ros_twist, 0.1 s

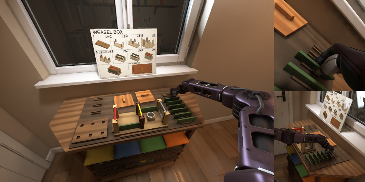R 609 -391 48, 0 0 -100, 100 -2 0, 4, tips 12 29 106, 21 46 107, 6 46 106, -8 34 56, -18 33 50. Base. Head -12 36. Camera 136 -21 509, 79 -17 -59, -21 -98 0

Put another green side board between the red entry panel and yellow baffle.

twist: {linear: {x: 0.003, y: 0.002, z: 0.008}, angular: {x: 0.00, y: 0.00, z: 0.00}}
gripper: {position: 0.000}
thumb: {thumb_x: 0.010, thumb_y: 0.024, thumb_z: -0.009}
index: {index_x: 0.000, index_y: 0.000, index_z: 0.000}
middle: {middle_x: 0.000, middle_y: 0.000, middle_z: 0.000}
ring: {ring_x: 0.000, ring_y: 0.000, ring_z: -0.020}
little: {little_x: -0.002, little_y: -0.001, little_z: -0.019}
cmd_vel: {linear: {x: 0.000, y: 0.000}, angular: {z: 0.00}}
head: {pan: 0.00, tilt: 0.00}
